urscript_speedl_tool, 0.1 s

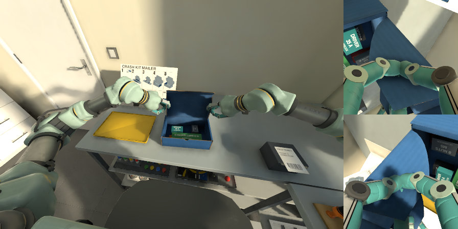R 203 376 449, -39 70 60, -64 26 -72, 1, tips 0 -5 145, 6 2 145, -11 8 148. L -36 377 478, 52 70 49, -44 -27 86, 1, tips 0 4 144, 6 -3 143, -10 -9 148. Base. Head 9 42. Camera 1407, 0 67 74, 100 0 0

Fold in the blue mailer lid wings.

speedl(in_tool([0.054, 0.072, -0.010, 0.00, -0.17, -0.06]), a=5) # right
rq_move(205) # right
set_thumb([0.000, 0.000, 0.000]) # right
set_index([0.000, 0.000, 0.000]) # right
set_middle([0.000, 0.000, 0.000]) # right
speedl(in_tool([0.054, -0.061, -0.005, -0.02, -0.15, 0.03]), a=5) # left
rq_move(215) # left
set_thumb([0.000, 0.000, 0.000]) # left
set_index([0.000, 0.000, 0.000]) # left
set_middle([0.000, 0.000, 0.000]) # left
set_base([0.000, 0.000, 0.00])
set_head([0.00, 0.00])
